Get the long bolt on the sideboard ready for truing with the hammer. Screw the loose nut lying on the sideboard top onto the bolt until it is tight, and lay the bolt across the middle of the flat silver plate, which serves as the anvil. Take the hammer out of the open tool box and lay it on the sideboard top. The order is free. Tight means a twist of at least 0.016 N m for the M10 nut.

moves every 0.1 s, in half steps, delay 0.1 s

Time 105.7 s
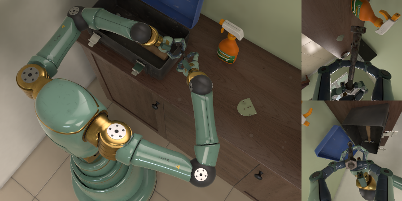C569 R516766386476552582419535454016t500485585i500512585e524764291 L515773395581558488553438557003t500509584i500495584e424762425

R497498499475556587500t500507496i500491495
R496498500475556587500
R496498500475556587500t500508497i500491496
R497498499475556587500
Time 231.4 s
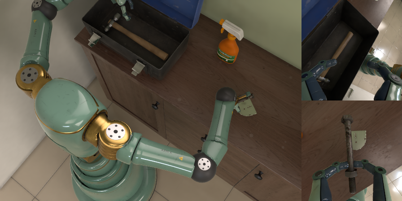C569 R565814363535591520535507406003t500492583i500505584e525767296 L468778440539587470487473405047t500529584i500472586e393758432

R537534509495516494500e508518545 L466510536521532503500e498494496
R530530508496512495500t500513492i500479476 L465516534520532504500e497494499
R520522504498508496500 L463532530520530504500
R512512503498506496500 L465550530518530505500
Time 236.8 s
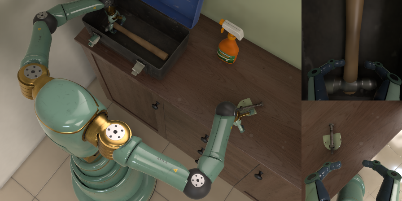C569 R565807342543590510522500402032t500478584i500521585e520762283 L450829457520597485440500420026t500523584i500486584e388777430

R499458414e463488445 L497452499t500489497i500512494
R502464424e463492455 L498444501t500501503i500499505e495472504
R501470437 L498436501t500501504i500499507
R501478455 L499430498t500500503i500500506
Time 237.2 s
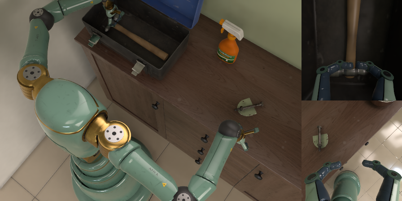C569 R566798325543590510522501402032t500478584i500521585e511758270 L449818458521597485441500420006t500513583i500496581e386772431

R500484471 L499430498t500495501i500503502
R499490485 L497430499t500494500
L497430499t500494500i500502500
L497428499t500495500
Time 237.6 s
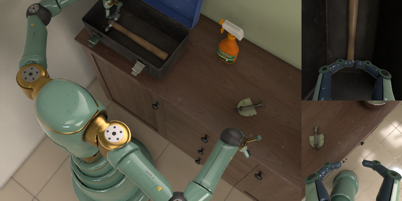C569 R566796319543590510522501402032t500478584i500521585e507757266 L449803457520597485440500420000t500508584i500498585e386766432

L497432499t500496500
L497440499t500495500
L497450499t500494494i500512491
L497466499t500487488i500520480
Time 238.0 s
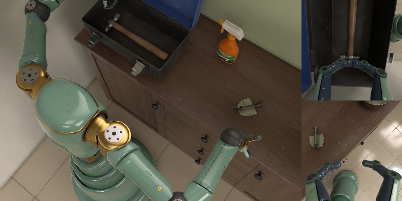C569 R566796319543590510522500402032t500478584i500521585e507757266 L449789457520597485440500420000t500504585i500497586e387760432

L499478498t500484481i500524469
L497488499t500484483i500523471
L497494499
Lt500484483
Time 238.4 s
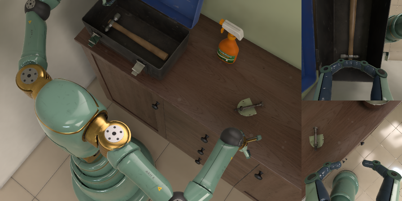C569 R566796319543590510522500402032t500478584i500521585e507757266 L449785457520597485440500420000t500504584i500498585e388758432

hold
Li500523472
Lt500484483
Lt500484484i500522473
R499500498 Lt500485484i500522474
Lt500485485i500522475
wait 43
L497516499t500486486i500521477
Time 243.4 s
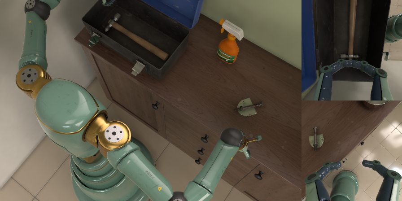C569 R566796319543590510522500402032t500478584i500521585e507757266 L449785457520597485440500420000t500504584i500498585e388758432

L497536499499498498500t500494493i500511488
L497558499t500511500i500491498
L497576499t500522500i500475500
L497586499t500521502i500475502
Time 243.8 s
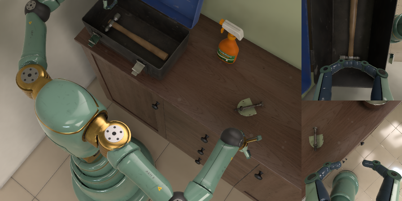C569 R566796319543590510522500402032t500478584i500521585e507757266 L449793457521597484441500419000t500506583i500498583e386761432

L497586499
L497582499t500506500
L497578499
L499570498e507522497
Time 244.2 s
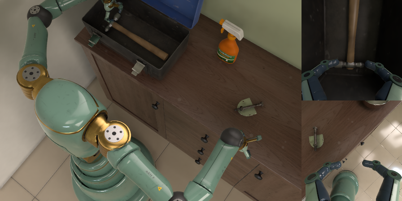C569 R566796319543590510522500402032t500478584i500521585e507757266 L449812458521596484441500419041t500527585i500475585e386769432

L499560498
L497550499
L497544499
L497534499
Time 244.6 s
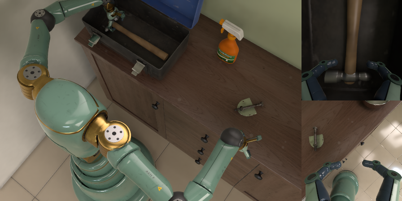C569 R566796319543590510522500402032t500478584i500521585e507757266 L450825457521596484441500419044t500528585i500473585e387774431

L498524501
L499516498
L499510498
L497504499
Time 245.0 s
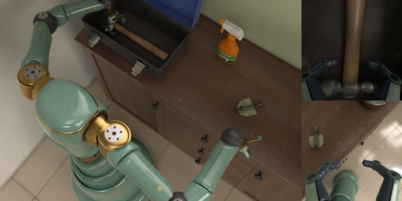C569 R566796319543590510522500402032t500478584i500521585e507757266 L450832458521596484441500419044t500528585i500473585e388777430

hold
Lt500493500i500505500
hold
Li500505500
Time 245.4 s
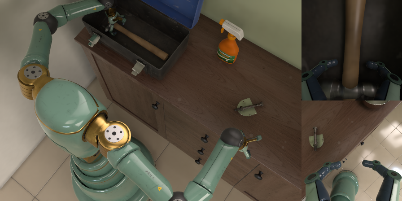C569 R566796319543590510522500402032t500478584i500521585e507757266 L450832458521596484441500419042t500527585i500474585e388777430

Li500505500
Li500505500
Lt500499500i500505500
Lt500498500i500506500
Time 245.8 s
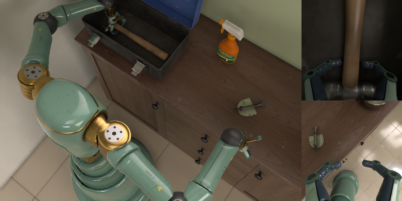C569 R566796319543590510522500402032t500478584i500521585e507757266 L450832458521596484441500419030t500521585i500480585e388777430

Lt500497500i500505500
Lt500496500i500501500
Lt500496500i500500499
Lt500496500
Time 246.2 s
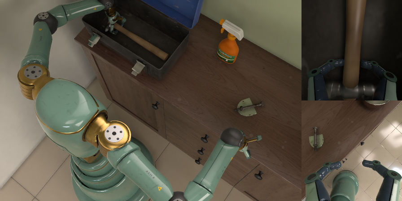C569 R566796319543590510522500402032t500478584i500521585e507757266 L450832458521596484441500419023t500518585i500484586e388777430

hold
Lt500498498i500508497
R498498501 Lt500491493i500519488
Lt500484488i500526478
Lt500483487i500525477
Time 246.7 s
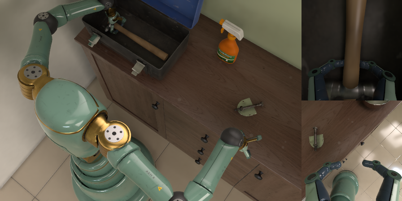C569 R566796319543590510522500402032t500478584i500521585e508757266 L450833458521596484441500419018t500515584i500486584e388777430

L497498499t500482487i500525479
hold
hold
R497498499
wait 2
L497494499
L497492499
L499484498
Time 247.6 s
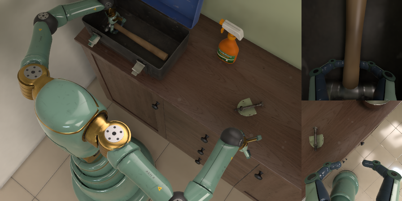C569 R566796319543590510522500402032t500478584i500521585e508757266 L449833458521596484441500419017t500514584i500486584e388777430

L499476498
L497464499
L497450499
L497436499
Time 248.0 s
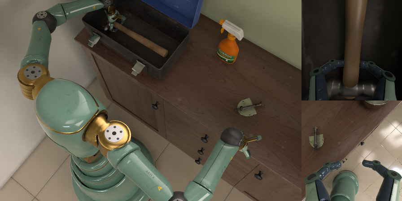C569 R566796319543590510522500402032t500478584i500521585e507757266 L450828458521596484441500419017t500514584i500486585e388776431

L497430499t500483486i500526477
L497426499
L497424499
L497424499
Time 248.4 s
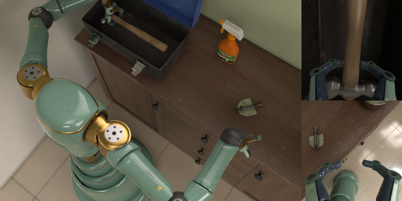C569 R566796319543590510522500402032t500478584i500521585e507757266 L449814458521596484441500419017t500514584i500486585e386770431

L497424499
L497424499
L498426496
L499434498
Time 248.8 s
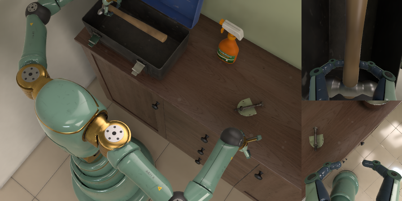C569 R566796319543590510522500402032t500478584i500521585e507757266 L449798458521596484441500419017t500514584i500486585e386764432

L497444499
L497458499
L497470499
hold
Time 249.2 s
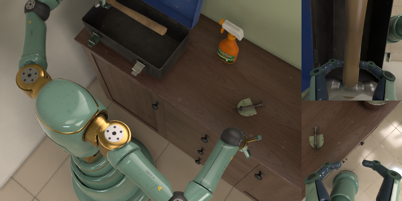C569 R566796319543590510522500402032t500478584i500521585e507757266 L449787458521596484441500419017t500514584i500486585e387759432

hold
L499496498
L499496498502500499500
hold
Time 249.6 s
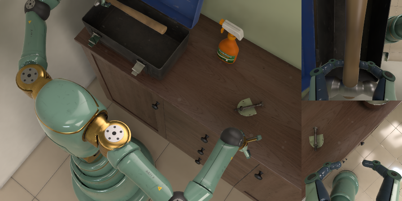C569 R566796319543590510522500402032t500478584i500521585e507757266 L449785457521596484441500419017t500514584i500486585e387758432

hold
hold
hold
hold
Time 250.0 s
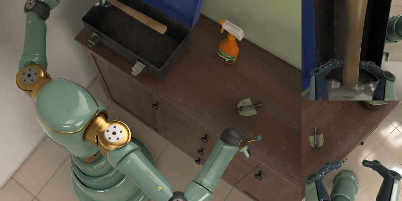C569 R566796319543590510522500402032t500478584i500521585e507757266 L449785457521597485441500419017t500514584i500486585e387758432

hold
hold
L505498491
L513498481
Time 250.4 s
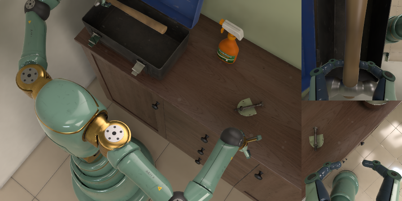C569 R566796319543590510522500402032t500478584i500521585e507757266 L449785457521597485441500419017t500514584i500486585e387758432

L527498468
L539498455
L549500444e527496501
L554500437500502500500e538496500
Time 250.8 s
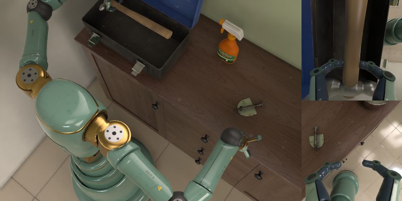C569 R566796319543590510522500402032t500478584i500521585e507757266 L456786451521597485441500419017t500514584i500486585e390759432

L557498433e541498498
L559500433e545498497
L560502434t500483487i500526475e553500495
L560498434499502498500e558498492
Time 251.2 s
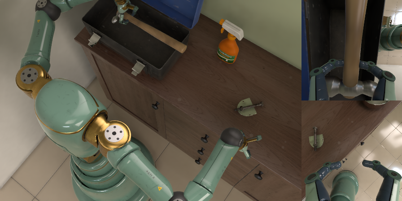C569 R566796319543590510522500402032t500478584i500521585e507757266 L468787437521597485440500420017t500514584i500486585e398758432

L557498433e559498490
L557500433e562496486
L558500435
L558500435500502500500
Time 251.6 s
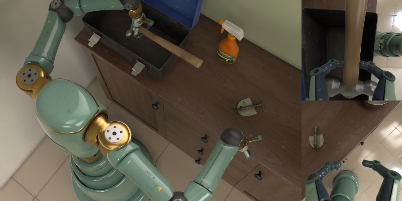C569 R566796319543590510522500402032t500478584i500521585e507757266 L482788422521596484440500420017t500514584i500486585e411758430

L557500433
L557500433
L557500433
L558500435
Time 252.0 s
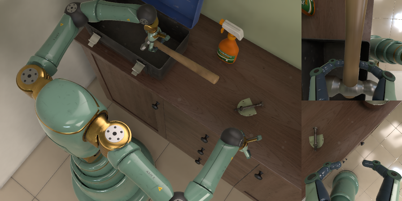C569 R566796319543590510522500402032t500478584i500521585e507757266 L496788408520597484439499421017t500514584i500486585e425757424

L556498436
L555500434500502500500
L551506439
L542516449
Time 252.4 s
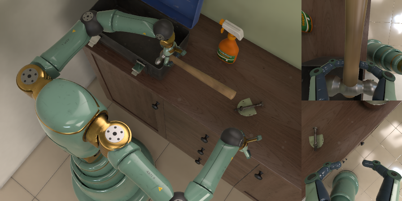C569 R566796319543590510522500402032t500478584i500521585e507757266 L509789394520597483439499421017t500514584i500486585e439757414

L531530463
L519542474
L509554482
L503564492
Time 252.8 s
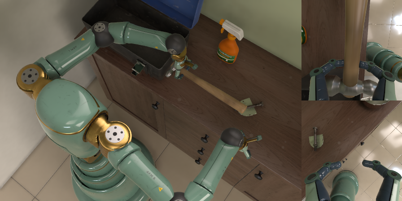C569 R567796319543590510522500402032t500478584i500521585e507757266 L517797385520597483438499421017t500514584i500486585e447760406

L500566496
L499566494
L499566494
L500566496
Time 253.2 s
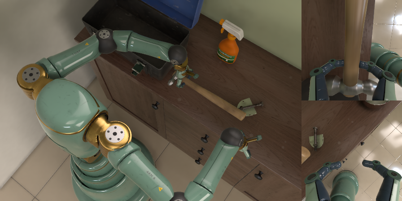C569 R566796319543590510522500402032t500478584i500521585e507757266 L518812383520597483438499421017t500514584i500486585e448768404

L497558495
L496548497
L496538497
L498528496
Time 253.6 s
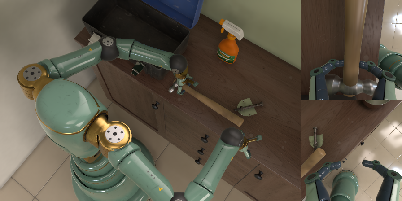C569 R566796319543590510522500402032t500478584i500521585e507757266 L519826382520597483438499421017t500514584i500486585e448775401

L497520499502502499500
L496514500
L496510500
L496508500
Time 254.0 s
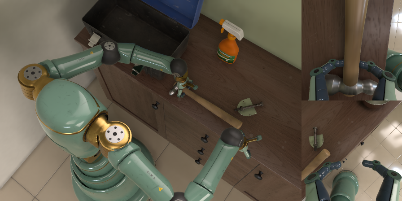C569 R566796319543590510522500402032t500478584i500521585e507757266 L519832382520597484438500422017t500514584i500486585e449778399

L496506500
hold
L496500500
hold
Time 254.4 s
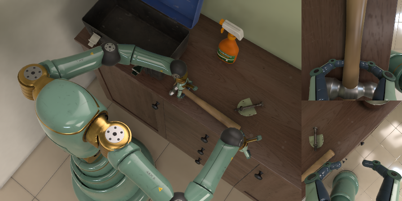C569 R566796319543590510522500402032t500478584i500521585e507757266 L519833382520597484438500422017t500514584i500486584e449779399

hold
hold
L496496500
hold
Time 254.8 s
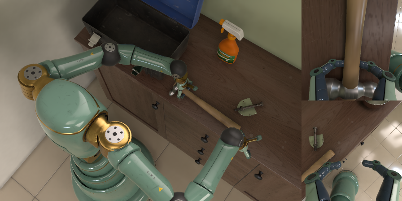C569 R566796319543590510522500402032t500478584i500521585e508757266 L519834382520597484438500422017t500514584i500486584e449779399

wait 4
L496496500
hold
L497498499t500487491i500521485
Lt500496498i500508497
Lt500501500i500500501
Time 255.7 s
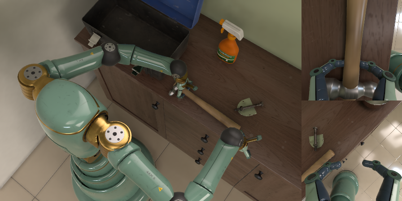C569 R566796319543590510522500402032t500478584i500521585e508757266 L519834382520597484438500422018t500515584i500486584e449779399

Lt500503499i500497500
Lt500504500i500495500
Lt500512500i500487500
Lt500510500
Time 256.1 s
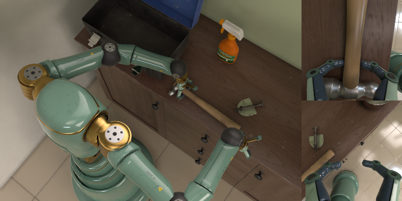C569 R566796319543590510522500402032t500478584i500521585e508757266 L519834382520597484438500422026t500519584i500482585e449779399

Lt500506500i500493500
Lt500501500
hold
hold
hold
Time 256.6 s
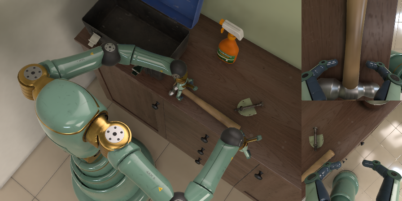C569 R566796319543590510522500402032t500478584i500521585e508757266 L519834382520597484438500422043t500527584i500473585e449779399

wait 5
L497488499
L496474500
L496456500
L493442499
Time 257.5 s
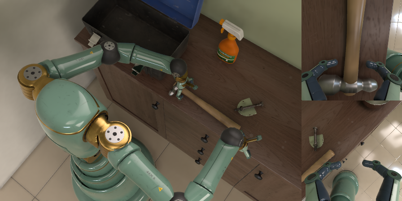C569 R566796319543590510522500402032t500478584i500521585e508757266 L519830382520597484438500422043t500527584i500473585e449778400

L487432495
L481422491
L475414490
L470410488
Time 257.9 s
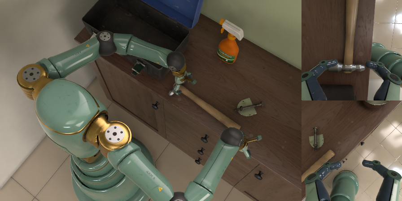C569 R566796319543590510522500402032t500478584i500521585e508757266 L516815381520597484438500422043t500527584i500473585e447770405

L468412489
L473422489
L479442492
L487462495
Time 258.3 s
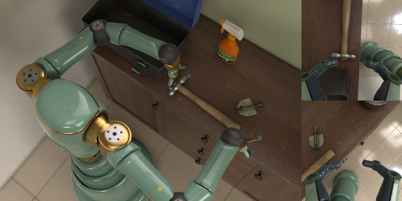C569 R566796319543590510522500402032t500478584i500521585e508757266 L511797379520597484438500422043t500527584i500473585e444761410

L492482497
hold
hold
hold
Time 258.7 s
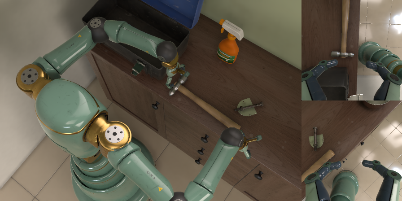C569 R566796319543590510522500402032t500478584i500521585e508757266 L510794378520597484438500422043t500527584i500473585e443758410

hold
hold
hold
hold
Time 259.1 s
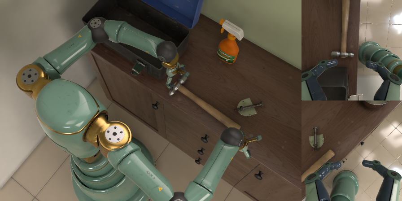C569 R566796319543590510522500402032t500478584i500521585e508757266 L510794378520597484438500422043t500527584i500473585e443758410

hold
